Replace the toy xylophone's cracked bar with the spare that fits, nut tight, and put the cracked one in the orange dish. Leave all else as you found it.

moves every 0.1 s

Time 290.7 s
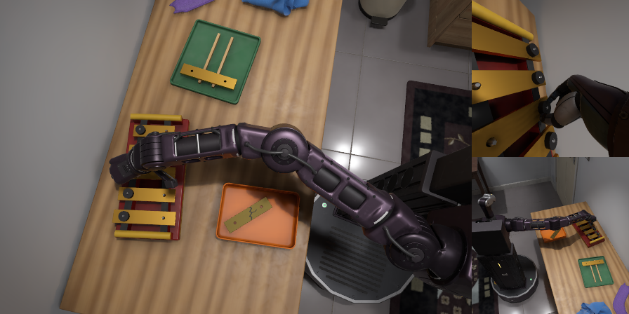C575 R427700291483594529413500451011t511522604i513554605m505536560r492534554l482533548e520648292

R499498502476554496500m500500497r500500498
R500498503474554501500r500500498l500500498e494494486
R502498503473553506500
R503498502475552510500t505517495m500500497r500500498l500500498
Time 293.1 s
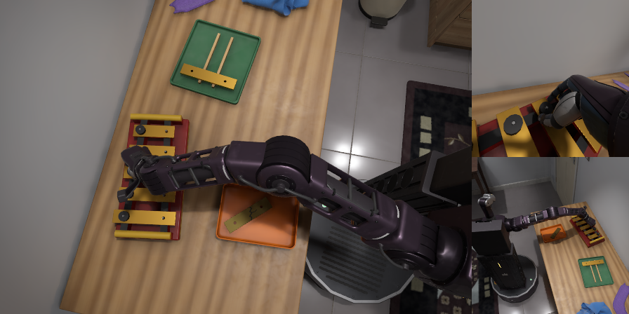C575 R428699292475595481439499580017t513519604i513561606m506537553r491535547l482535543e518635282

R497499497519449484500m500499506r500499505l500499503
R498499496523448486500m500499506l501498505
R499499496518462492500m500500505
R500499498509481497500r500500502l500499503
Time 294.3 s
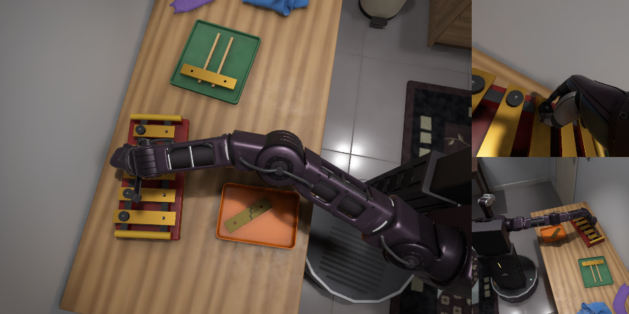C575 R427699291496599491410500543013t512520605i513556606m506536562r492534556l482533550e518644287

R504500501484539511500t502512497i502488496m500500498r500500497l500500498
R505500500485543513500t502517495i502485494m500500497
R505500499487543514500t502516496i502485495l501500498
R505500498491546515500m500500497r500500498l501500498
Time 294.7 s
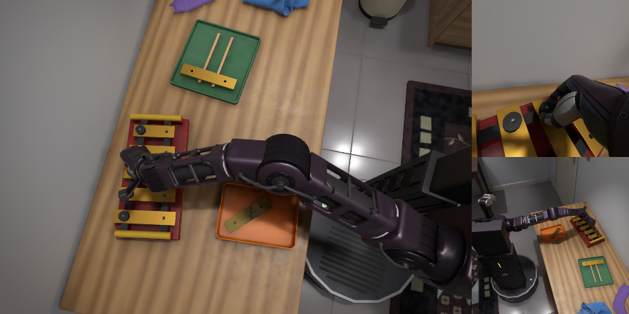C575 R428700292474595481441500581011t512522604i513555605m506536560r492534553l482533548e518635282

R505500497494548515500m500500497r500500498
R503500495497551513500r500500498l500500498e483511464
R502500495499548510500m500500497r500500498l500500498e480526468
R502500496499533505500
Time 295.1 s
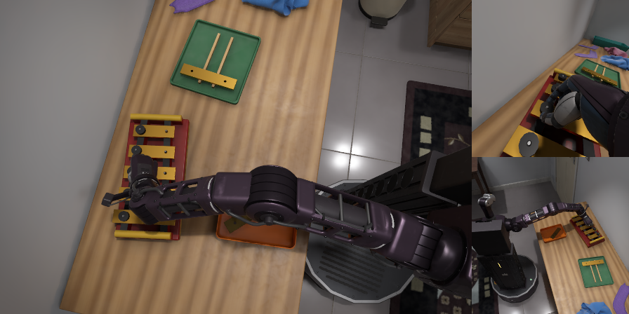C575 R428700291451587506509499600010t511523604i513555606m506537556r492534551l482533546e512637268

R502500498499515502500t504514496m500500497r500500498l500501498
R502499499
hold
Rm500501499r500501498l500501499
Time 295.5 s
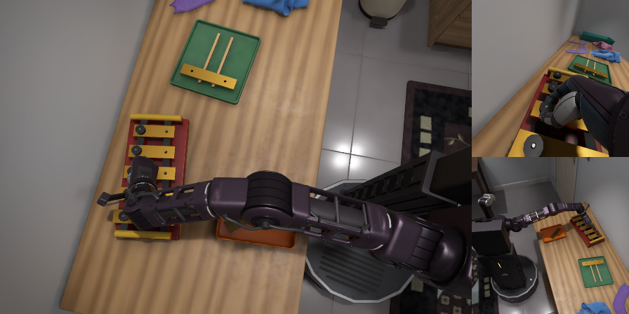C575 R428700291451587508516500599010t513523604i513555606m506537554r492534549l482534544e511640266

R501499499500497501500t501507498i501492498r500500499
R501499500500492502500t499500500i500499500m500500501r500500501l500500501
R501498501500478503500t500498500i500502500m500499501l500499501
R500498503500461504500t500496500i500504500r500500501
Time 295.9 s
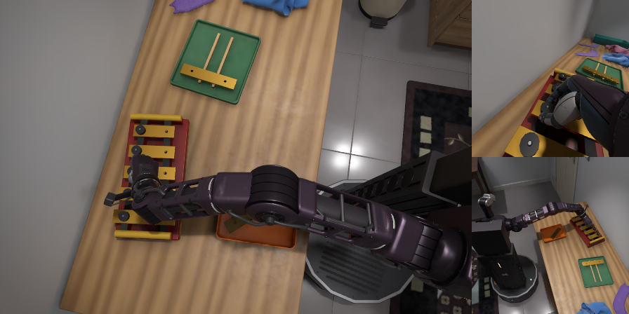C575 R428700291448585498496500600013t513521604i513558606m506537554r492534549l482534544e513636268

R501499504500452502500
R502500504500454499500t500498500
R501500503501460498500m500500504r500500502l500500501
R499500502502466497500m500500505
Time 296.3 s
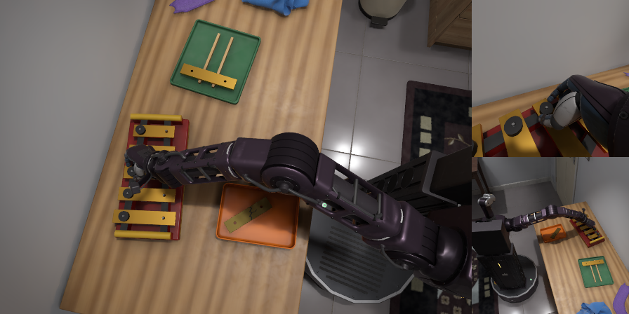C575 R428700292458586470441500581017t513519604i513560606m506536556r492534550l482533545e520630281

R498499501503470497500m500500505r500501504l501499504
R498499500504470496500m499500505r500500503
R499499499505469496500r500501503
R500500498505476497500r500500502
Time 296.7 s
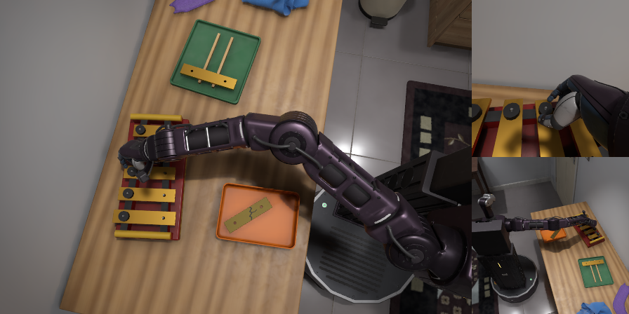C575 R428699292477589461414500551017t513519604i513560606m505536562r492534554l482532549e524644297

R500500498503487499500l500500501
hold
hold
hold
R501499499500502500500t500504500i500494499r500500501l500500501
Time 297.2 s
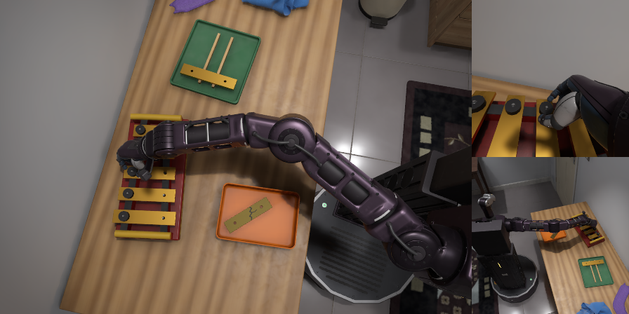C575 R428700292480590461411500545017t513519604i513561606m505536562r492534555l482532549e524649299

R501499499500504500500
R502499499500509500500t500504500i500494500
R502499498500514500500t500499500i500496500
R502499498500522500500t500504499i500497499e492470476
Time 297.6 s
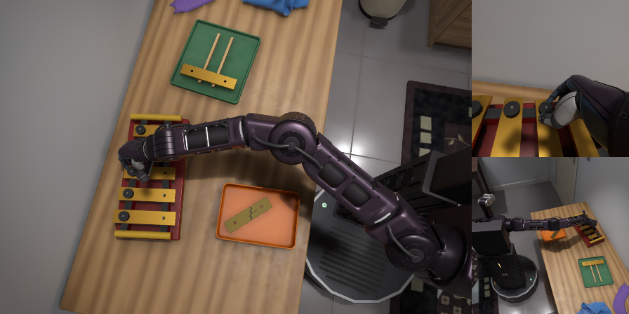C575 R428700292476590463416500555013t512520605i513556606m505536562r492534556l482532550e524644297

R502499497500527500500t501515496i501488496m500501499r500500498l500501498
R503499497500528500500t503525492i503480492m500500497l501500498
R503499497500526500500t504527490i504477490r500500497
R502499497500527500500i504476490m500500497l501500498
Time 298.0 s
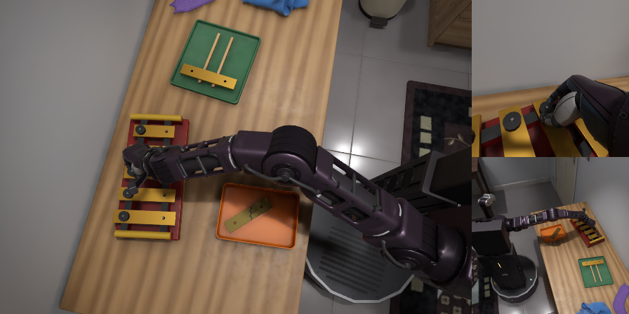C575 R428700292466590473437500578010t511522604i513554605m505536560r492534554l482533549e520633284

R502499497500528500500t505526491m500500497r500500498
R502499497500528501500r500500498l500500498
R502499497500528501500t506525491i502475489m500500497r500500498l500500498
R501499497500529500500
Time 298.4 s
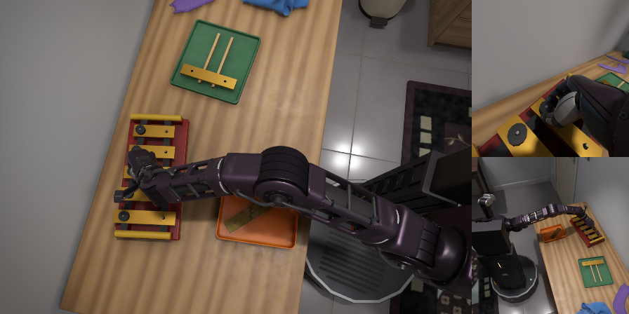C575 R428700291458590489474500597009t510524604i516555605m505536556r492534551l483533546e516633275

R500499497500529500500t507524491m501500498r500500498l500500498
R500499497500527500500m501500498r500500498
R501499497500525500500
R501499497500521500500t508524491m500501498r499501498l500501499
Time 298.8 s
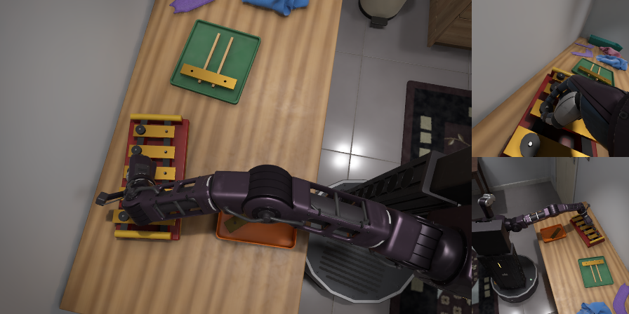C575 R428700291457590503507500600009t510524604i515555605m506536554r492534549l482533544e511643268

R501499498500516501500
R501499499500509501500
hold
hold
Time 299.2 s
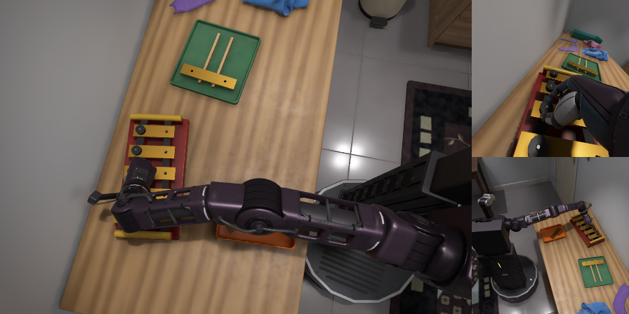C575 R428700291458590512526499596010t511524604i515555605m506537553r491535548l482534544e508649264

hold
R502499500500500500500t508524491r500501499l500501499
hold
hold
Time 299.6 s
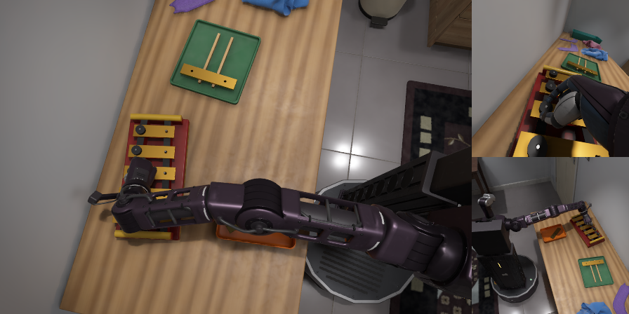C575 R428700291458590512526499596010t512523604i515555605m506537553r491535547l482534543e508649264

hold
R500498499500497501500t506523492i502476490
R500498499500494502500t503511498i500489497
R500498499500486504500t500499500i501500500
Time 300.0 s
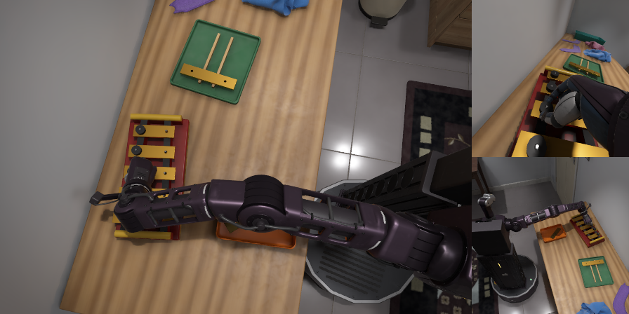C575 R428700291456589511522499598011t512523604i514556605m506537553r491536547l482535543e509647266

R501498500500479505500t500497500i501502500
R502499502499475506500t500496500i501503500
R502499503499469505500i501501500
R502499504499459505500t500498500
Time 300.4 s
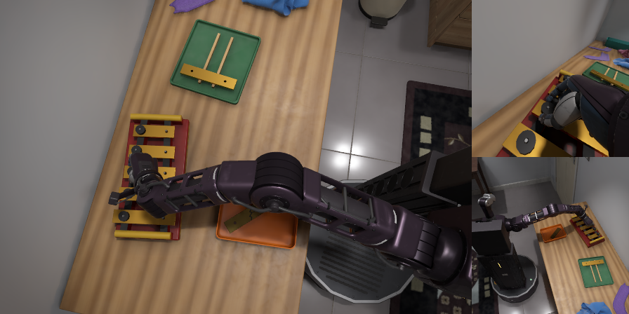C575 R428699291449586492484500599016t512520604i515559606m506537553r491536547l482535543e515635274

R502499504499454503500t500498500i499500500m500499503r500499502l500499502
R502500504500456499500m500500505r500499505l500499504
R500499502502462497500t501499500i498501500m500500505r500499505
R498499501503468497500m500500505r500500503
